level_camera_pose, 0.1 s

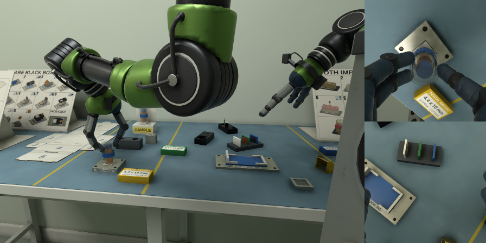R 285 115 611, -25 81 52, 83 -10 55, 126, tips 0 -75 146, 12 74 147, -12 74 147. L -208 208 558, 0 100 0, 79 0 61, 25, tips 0 22 145, 12 -20 146, -12 -21 146. Camera 279, 0 25 97, 100 0 0
R571529403475581552583490555126t500500500i500500500m500500500 L448552389500600500579500561025t500500500i500500500m500500500

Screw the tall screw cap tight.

L448552389500600500580500560010t500491498i500507498m500507498
